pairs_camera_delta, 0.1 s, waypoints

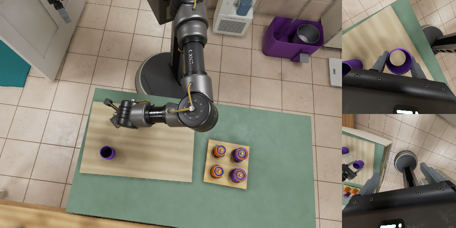R -384 -381 803, -3 28 96, -41 -88 25, 110. L -218 4 1022, -28 -3 96, 76 -62 21, 56. Camera 1101, 3 -28 -96

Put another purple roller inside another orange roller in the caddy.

R: position x=+0 y=+0 z=+0 rotation rx=+0.0 ry=+0.0 rz=+0.1 | L: position x=+24 y=+6 z=-27 rotation rx=+0.7 ry=-1.7 rz=-7.6 grip=-9
